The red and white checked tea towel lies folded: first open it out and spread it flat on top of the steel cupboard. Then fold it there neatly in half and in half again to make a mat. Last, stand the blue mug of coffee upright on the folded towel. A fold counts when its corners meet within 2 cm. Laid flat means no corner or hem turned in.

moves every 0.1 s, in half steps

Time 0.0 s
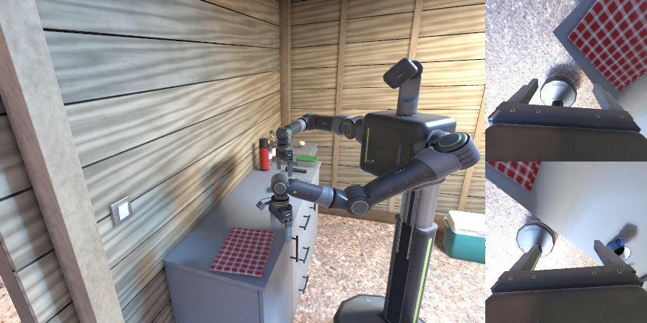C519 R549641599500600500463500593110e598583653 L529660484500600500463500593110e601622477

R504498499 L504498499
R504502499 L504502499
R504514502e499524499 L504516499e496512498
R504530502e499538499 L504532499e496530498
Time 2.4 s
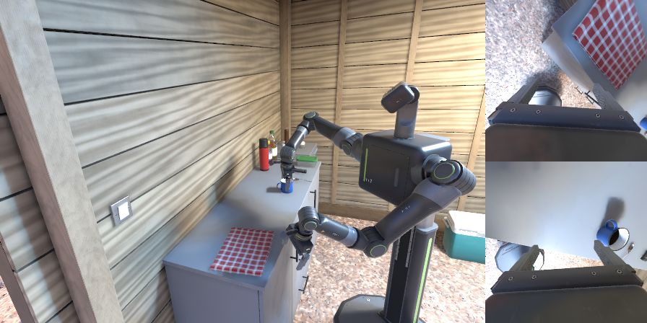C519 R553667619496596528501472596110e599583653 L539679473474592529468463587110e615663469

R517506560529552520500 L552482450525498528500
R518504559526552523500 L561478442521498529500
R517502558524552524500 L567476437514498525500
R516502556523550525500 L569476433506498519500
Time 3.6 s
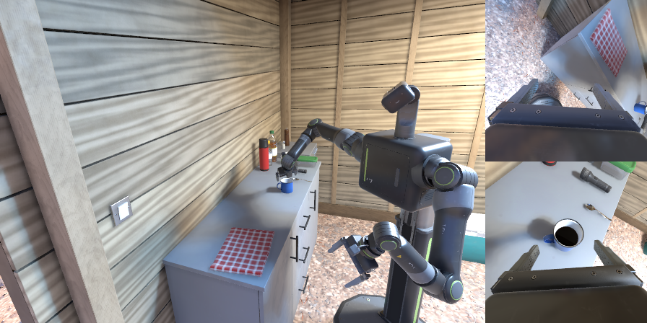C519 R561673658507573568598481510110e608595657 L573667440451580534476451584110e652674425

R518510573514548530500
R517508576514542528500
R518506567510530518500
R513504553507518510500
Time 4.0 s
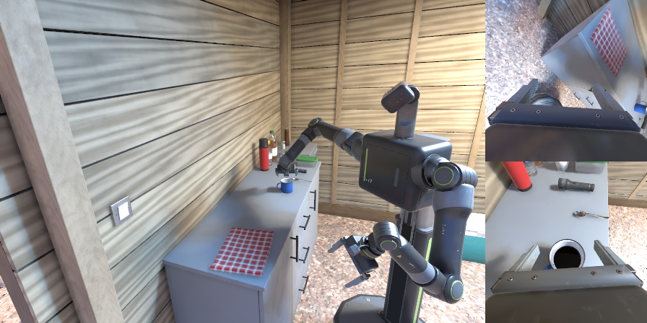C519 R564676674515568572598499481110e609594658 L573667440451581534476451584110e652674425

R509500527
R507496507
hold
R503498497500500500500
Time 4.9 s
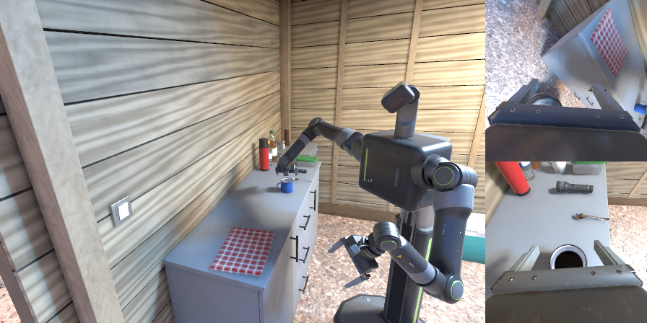C519 R564676677515568572598500479110e610593658 L573667440451581534476451584110e652674425

R506494497 L504498496
hold
hold
hold
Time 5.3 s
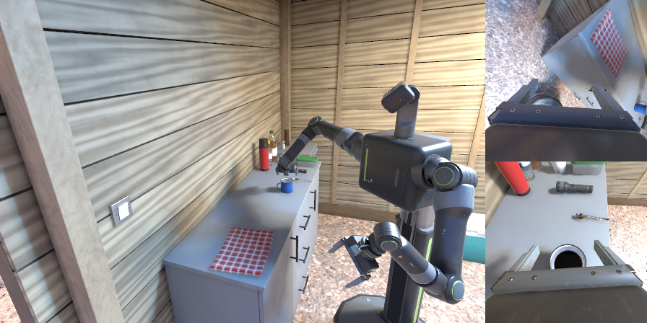C519 R565676676515568572598500480110e609592657 L573667440451581534476451584110e652674424

R507512496496516501500
R509530489491530502500
R509538489491534505500
R506536492495534507500
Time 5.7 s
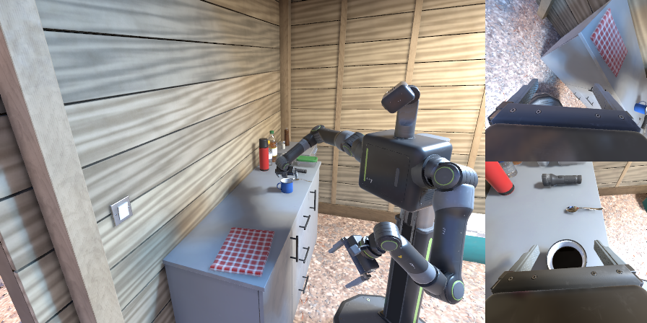C519 R566681675525571566594500465110e613607658 L573667440451581534476451584110e652674424

R505536493496534504500
R505540493496532501500
R504546496497520500500
R503548497
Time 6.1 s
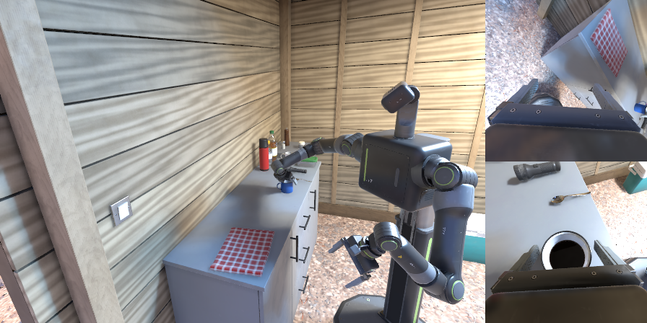C519 R566691674539574555582500442110e613625655 L573667440451581534476451584110e652674424

R504528499
hold
hold
hold
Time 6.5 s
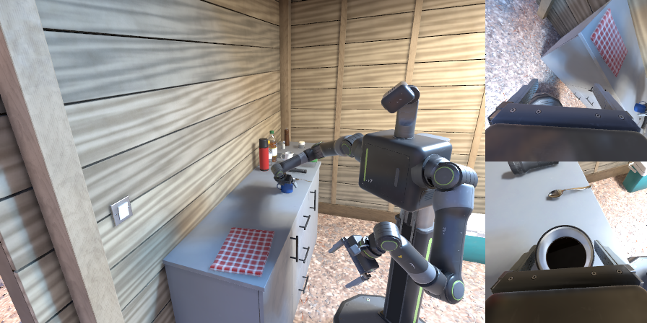C519 R566695674539574555582500442110e613629653 L573667440451581534476451584110e652674424

R501498499500500500460
R503498500500500500460
R503498500500500500460
hold
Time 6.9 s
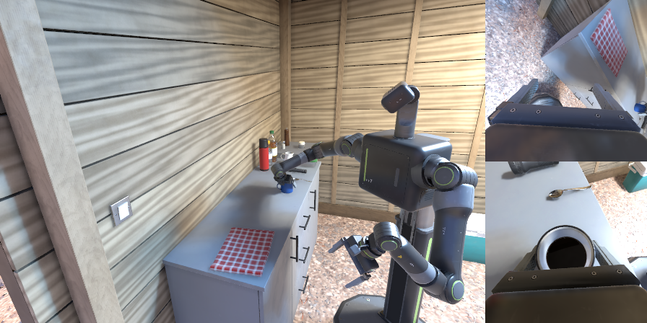C519 R566695674539574555582500442092e613630653 L573667440451581534476451584110e652674424

R503498497500500500460
R503498497500500500460
R501498499500500500490
R503498500500500500490
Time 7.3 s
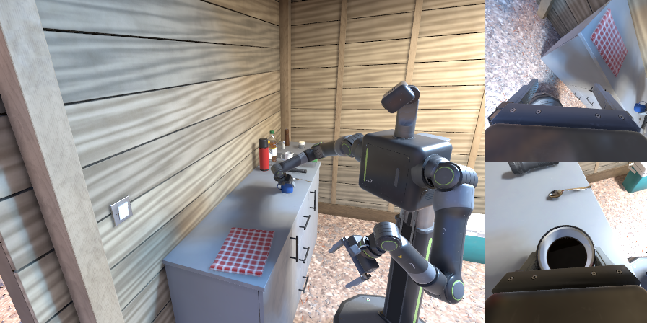C519 R566695674539574555582500442084e613630653 L573667440451581534476451584110e652674424

R503498500500500500490
hold
hold
hold
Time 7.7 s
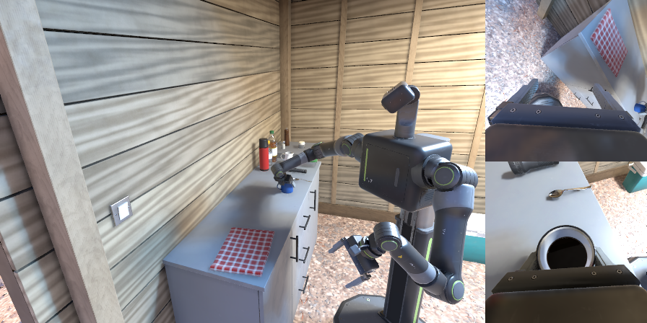C519 R566695674539574555582500442084e613630653 L573667440451581534476451584110e652674424

hold
hold
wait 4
R503488500
R503476503
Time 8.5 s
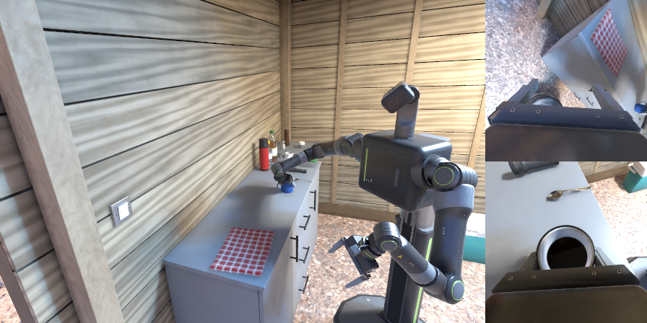C519 R566695674539574555582500442084e613629653 L573667440451581534476451584110e652674424

R501464510
R500460518
R495466537501494501500
R492478553501486501500
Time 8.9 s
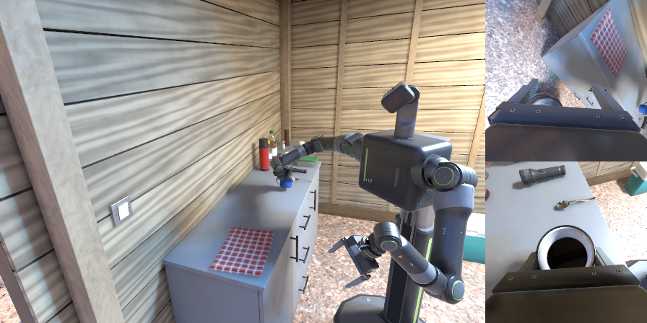C519 R565687681537574557584500445084e612620656 L573667440451581534476451584110e652674424

R488488562500478500500
R488492565500472500500
R489494559501470501500
R489494553501470501500
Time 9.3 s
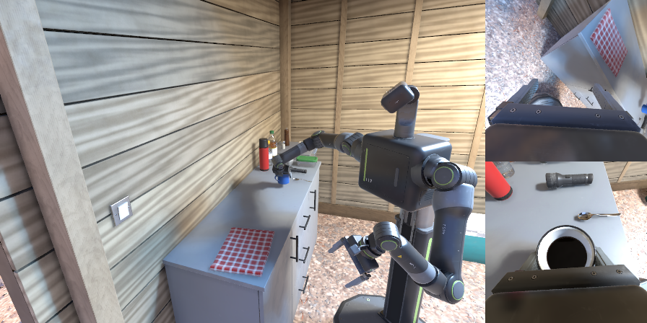C519 R562687695524574563593500464084e613613658 L573667440451581534476451584110e652674424

R489494548500470500500
R491494543500470500500
R491496543500470500500
R491494543500470500500
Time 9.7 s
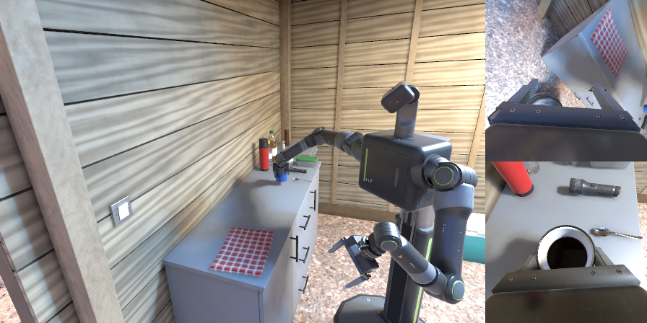C519 R559687705509574567599500487084e615608659 L573667440451581534476451584110e652674424

R491494543501470501500
R491496543501470501500
R491496546500470500500
R489494548500470500500
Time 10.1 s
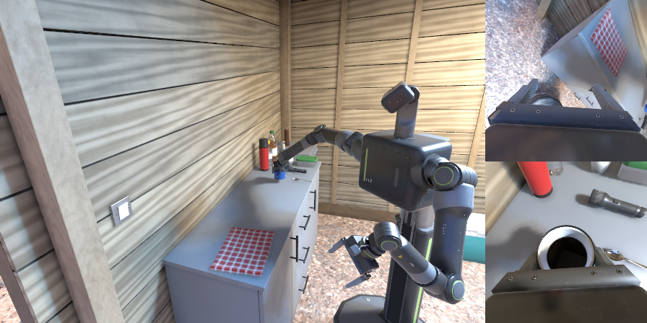C519 R556687716493574567599500510084e617605660 L573667440451581534476451584110e652674424

R489494553500472500500
R489496559500474500500
R490502555501480501500
R493510546501486501500
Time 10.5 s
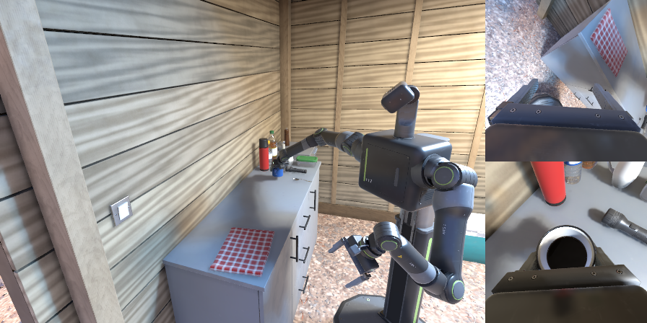C519 R553687727482574565596500526084e618610659 L573667440451581534476451584110e652674424

R497516532
R499520520500498500500
R501520510
R503518503
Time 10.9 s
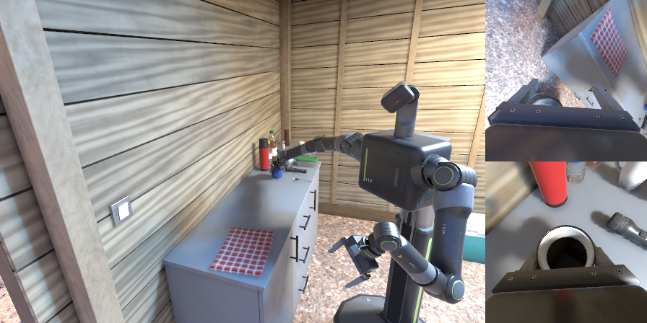C519 R552693734480574565596500530084e615620657 L573667440451581534476451584110e652674424

R503516500
R503512497
hold
R503498497
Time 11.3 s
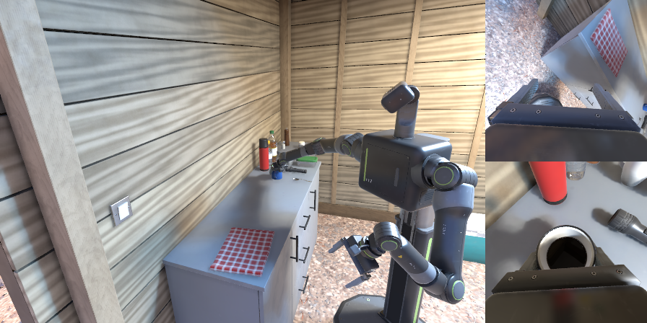C519 R552695733480574565596500530084e614623656 L573667440451581534476451584110e652674424

hold
hold
R503500497500500500526
hold
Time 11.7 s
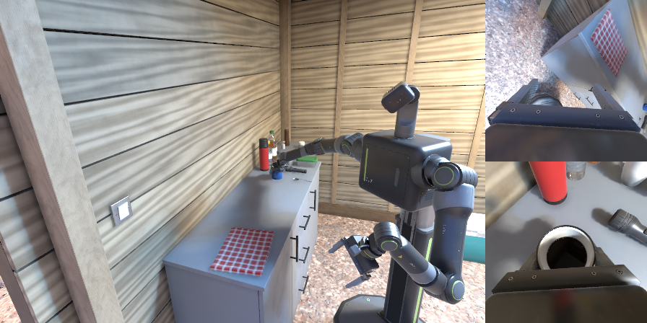C519 R552695733480574565595500530084e614624655 L573667440451581534476451584110e652674424

hold
hold
hold
hold
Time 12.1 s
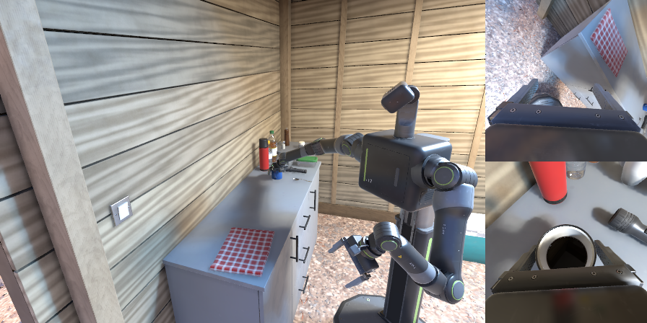C519 R552696733480574565596500530110e614624655 L573667440451581534476451584110e652674424

hold
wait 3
R503490497
R502460485
R503430465
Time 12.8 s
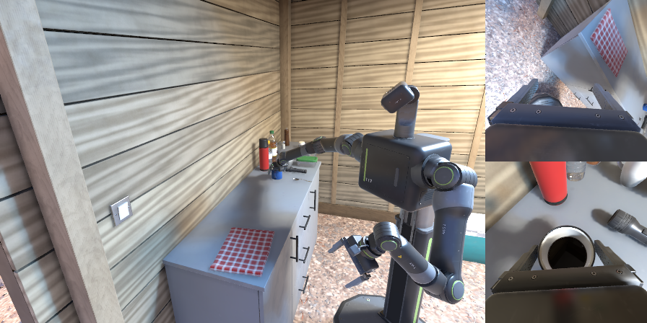C519 R552694733480574565596500529110e616619657 L573667440451581533476451584110e652674424

R496422433497502503500
R487432402496506504500
R475462380496510504500
R467488371494512505500
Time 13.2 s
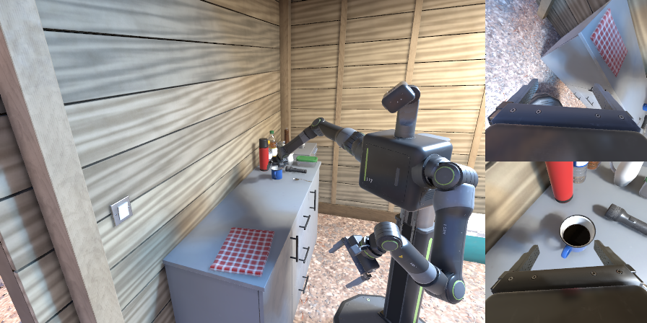C519 R548679713481574564597503526110e613592658 L573667440451580534476451584110e652674424

R465498372493514507500
R467500374492514510500
R467500374492514512500
R465500372491514514500 L504498499500500500500
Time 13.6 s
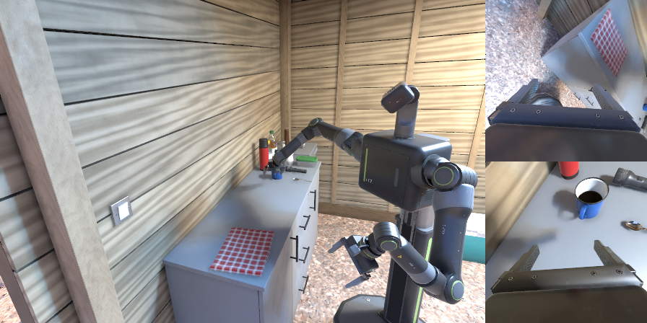C519 R540679685482576562598510515110e610596658 L573667440451581533476451584110e652674424

R464502371489516515500
R463502372489516515500
R463502372485516516500
R463504372484516518500 L503498500
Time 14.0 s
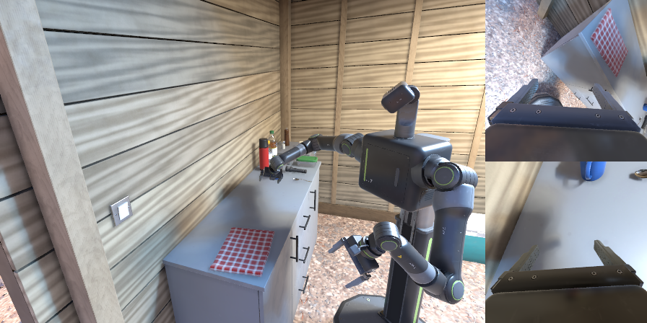C519 R531680657481580557597522501110e607620655 L573667440451581533476451584110e652674424

R463504372481516517500
R463502372476516519500
R464502374474518518500
R465504375472518517500
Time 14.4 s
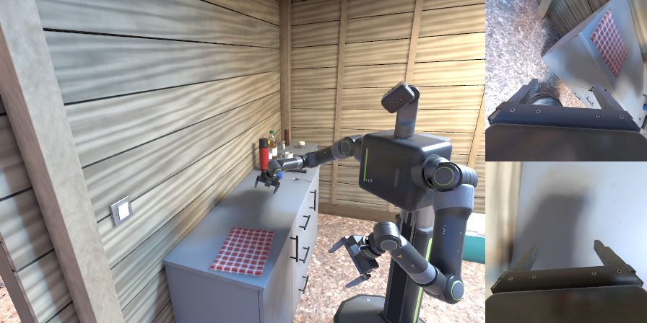C519 R523681628477586546593534483110e598643641 L573667440451581533476451584110e652674424

R465504372469516517500
R464502374468518515500
R465502375468518510500
R465502375468518507500
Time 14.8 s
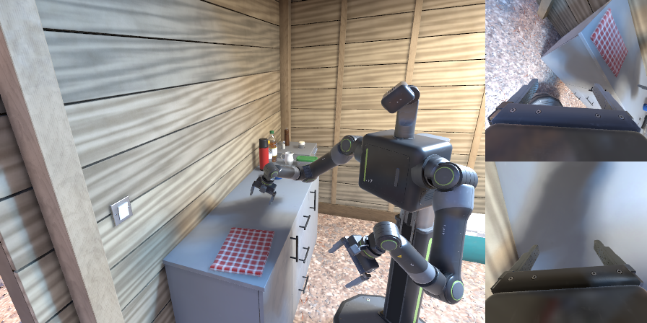C519 R515682604473591530586537465110e587657622 L573667440451581533476451584110e652674424

R465502375470518506500
R464502374470518503500
R464502374473518500500
R464502374478518496500
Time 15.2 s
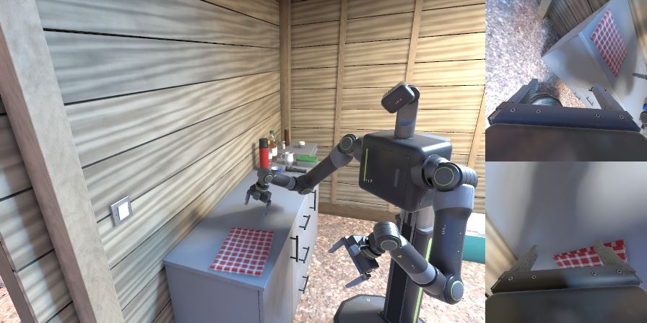C519 R505683572474596511577528443110e577663599 L573667440451581533476451584110e652674424

R465502375479516492500
R465500375482516489500
R464500376485516486500
R466500382487514485500
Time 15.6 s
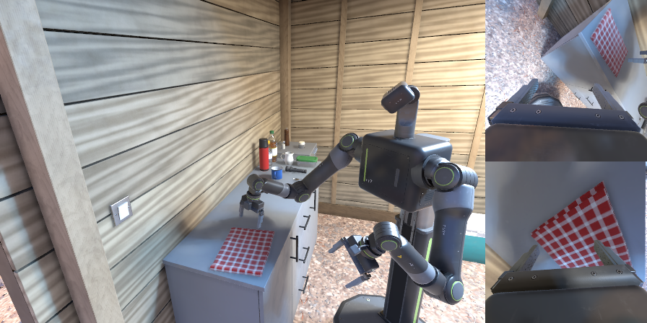C519 R497684544483599500571512431110e567659574 L573667440451581533476451584110e652674424

R473502398489510488500
R477500415492508488500
R482500433495504491500
R487498450496502496500
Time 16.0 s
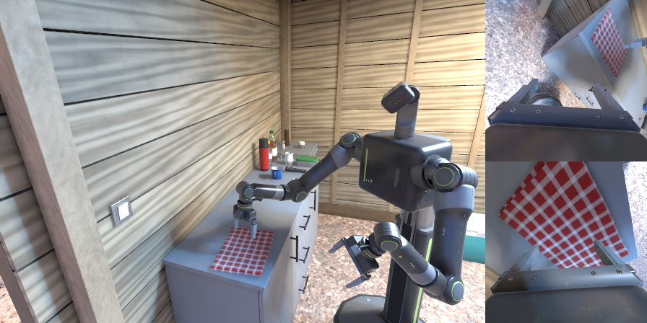C519 R492684525493600496567502426110e559648557 L573667440451581533476451584110e652674424

R494498476
R499498496
hold
hold
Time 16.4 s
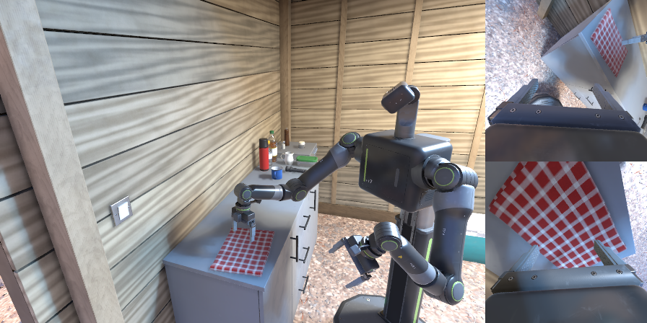C519 R490685520494600494567500425110e558646555 L573667440451581534476451584110e652674424

hold
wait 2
R501498504
hold
hold
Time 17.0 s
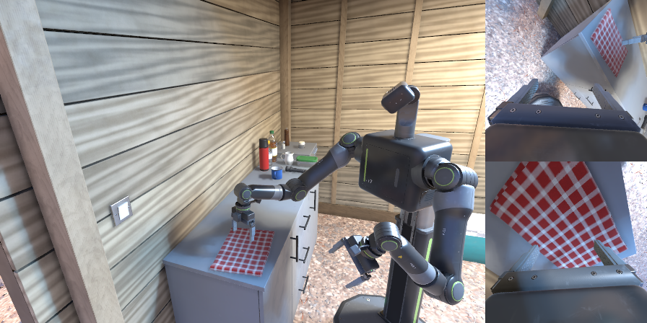C519 R490685521494600494567500425110e558646555 L573667440451581534476451584110e652674424

R503498500
hold
R503516500
R504550502
R504566502
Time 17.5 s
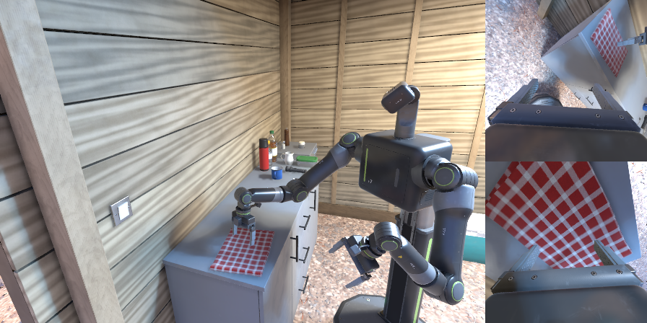C519 R490692521494600494567500425110e559647555 L573667440451581534476451584110e652674424

R503562500
R504548499
R506538500
R504524513499492501500
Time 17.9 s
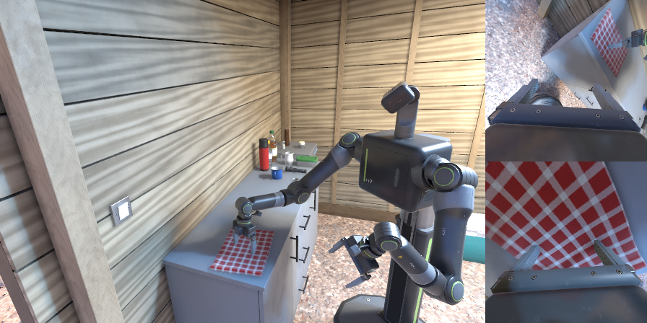C519 R490702520494600494567500426110e561649554 L573667440451581534476451584110e652674424

R506510530500474500500
R505500541500460500500
R505498547500452500500
R505498547500446500500
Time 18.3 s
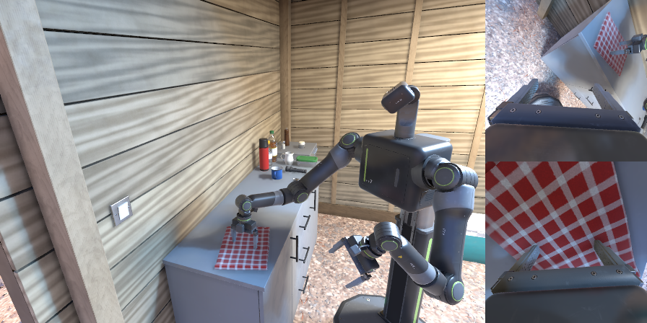C519 R491703529496600493587500451110e561651560 L573667440451581534476451584110e652674424

R505498541500444500500
R508498539500446500500
R507498537500446500500
R504498534500446500500
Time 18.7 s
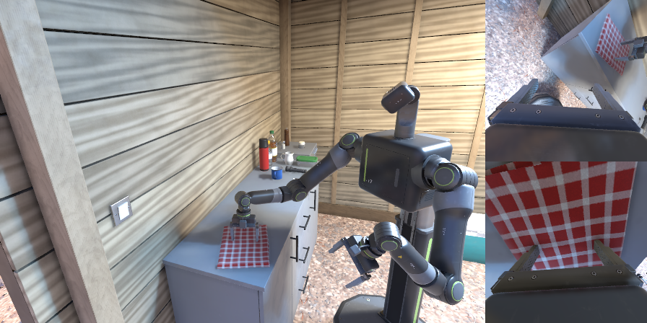C519 R491703538499600491600500492110e561652566 L573667440451581534476451584110e652674424

R505500533500446500500
R505498533500446500500
R504498531500444500500
R504498531500444500500
